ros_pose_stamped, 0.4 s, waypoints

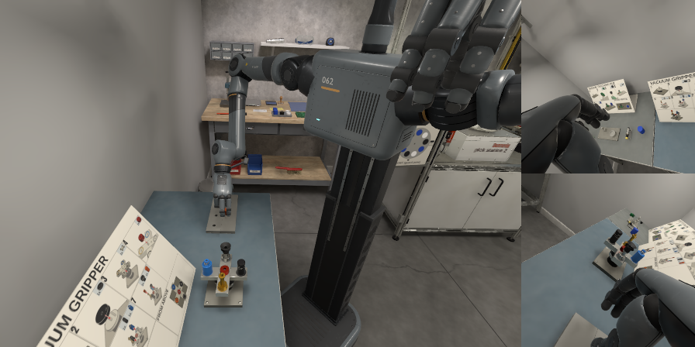R 323 -287 99, 0 1 -100, 64 77 1, 38, tips 17 19 123, 26 74 125, 6 74 124, -13 40 66. L 436 257 659, 0 0 -100, -100 0 0, 96, tips 17 13 122, 29 -106 123, 6 -107 125, -18 -107 121. Base. Camera 743 333 700, -59 -62 -51, -74 67 4
right_pose: {position: {x: 0.3234, y: -0.2871, z: 0.0988}, orientation: {x: 0.342, y: 0.940, z: 0.005, w: 0.000}}
right_gripper: {position: 0.0381}
right_thumb: {thumb_x: 0.0170, thumb_y: 0.0195, thumb_z: 0.1234}
right_index: {index_x: 0.0260, index_y: 0.0738, index_z: 0.1246}
right_middle: {middle_x: 0.0056, middle_y: 0.0742, middle_z: 0.1245}
right_ring: {ring_x: -0.0131, ring_y: 0.0401, ring_z: 0.0663}
left_pose: {position: {x: 0.4358, y: 0.2566, z: 0.6585}, orientation: {x: 0.707, y: -0.707, z: 0.000, w: 0.001}}
left_gripper: {position: 0.0960}
left_thumb: {thumb_x: 0.0169, thumb_y: 0.0127, thumb_z: 0.1220}
left_index: {index_x: 0.0291, index_y: -0.1060, index_z: 0.1235}
left_middle: {middle_x: 0.0056, middle_y: -0.1069, middle_z: 0.1246}
left_ring: {ring_x: -0.0180, ring_y: -0.1070, ring_z: 0.1210}
base: {forward: 0.0000, left: 0.0000, turn_left: 0.000}

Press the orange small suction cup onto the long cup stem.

right_pose: {position: {x: 0.2856, y: -0.3375, z: 0.0656}, orientation: {x: 0.347, y: 0.938, z: -0.001, w: -0.001}}
right_gripper: {position: 0.0384}
right_thumb: {thumb_x: 0.0170, thumb_y: 0.0190, thumb_z: 0.1234}
right_index: {index_x: 0.0258, index_y: 0.0735, index_z: 0.1248}
right_middle: {middle_x: 0.0056, middle_y: 0.0743, middle_z: 0.1244}
right_ring: {ring_x: -0.0134, ring_y: 0.0409, ring_z: 0.0656}
left_pose: {position: {x: 0.4349, y: 0.2571, z: 0.6591}, orientation: {x: 0.707, y: -0.707, z: 0.000, w: 0.000}}
base: {forward: -0.0001, left: 0.0000, turn_left: 0.000}
